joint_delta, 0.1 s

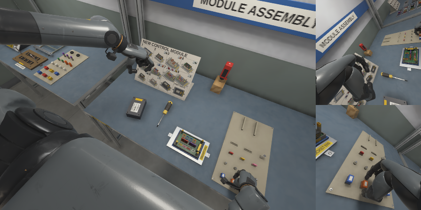R joints -19 45 -43 109 -20 -53 81, 353 -253 898, -6 0 -100, 96 -29 -6, 14, tips 17 25 123, 25 68 125, 6 44 75, -13 40 67. L joints 18 110 -30 126 110 -33 -16, 487 329 1225, 0 0 -100, -76 65 0, 16, tips 18 -24 108, 26 -69 109, 6 -44 75, -13 -40 67. Torso joints 907. Base. Head 29 56. Camera 112 35 1650, 49 27 -83, 48 -88 0

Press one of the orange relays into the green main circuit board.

R502498499492500505500500t500500500i500500500m500500499r500500500 L500501500500500500500501t500500500i500501500m500500500r500500500 B500500500 E499500
